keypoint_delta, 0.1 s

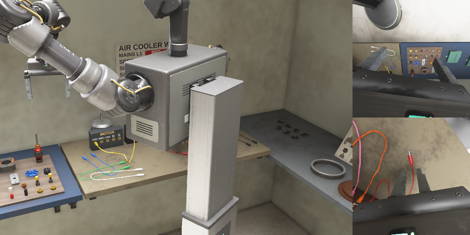R 51 884 1803, 7 100 -1, -16 0 -99, 26. L -415 463 1267, 0 100 0, -97 0 -22, 110. Base. Camera 969, 1 39 92, 100 -2 0

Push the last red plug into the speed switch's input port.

R505510499500500504498500496 L500500500 B500500500
